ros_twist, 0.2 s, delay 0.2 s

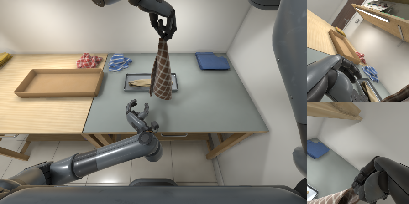R 593 -35 385, 0 -14 -99, 0 -99 14, 0, tips 15 47 121, 24 53 123, 6 56 125, -14 43 57. L 467 61 128, 95 -23 -20, -24 -97 0, 38, tips 17 -20 124, 26 -74 124, 6 -74 124, -13 -40 66. Base. Head 0 54. Camera 123 0 628, 58 0 -81, 0 -100 0

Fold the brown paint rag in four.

right_twist: {linear: {x: 0.000, y: 0.000, z: 0.000}, angular: {x: 0.00, y: 0.00, z: 0.00}}
right_gripper: {position: 0.000}
right_thumb: {thumb_x: 0.000, thumb_y: 0.000, thumb_z: 0.000}
right_index: {index_x: 0.000, index_y: 0.000, index_z: 0.000}
right_middle: {middle_x: 0.000, middle_y: 0.000, middle_z: 0.000}
right_ring: {ring_x: 0.000, ring_y: 0.000, ring_z: 0.000}
left_twist: {linear: {x: 0.065, y: -0.053, z: -0.016}, angular: {x: 0.00, y: -0.06, z: 0.05}}
left_gripper: {position: 0.032}
left_thumb: {thumb_x: -0.002, thumb_y: 0.018, thumb_z: 0.005}
left_index: {index_x: -0.001, index_y: -0.013, index_z: 0.000}
left_middle: {middle_x: 0.000, middle_y: -0.008, middle_z: 0.005}
left_ring: {ring_x: 0.000, ring_y: -0.004, ring_z: 0.009}
cmd_vel: {linear: {x: 0.000, y: 0.000}, angular: {z: 0.00}}
head: {pan: 0.00, tilt: 0.00}
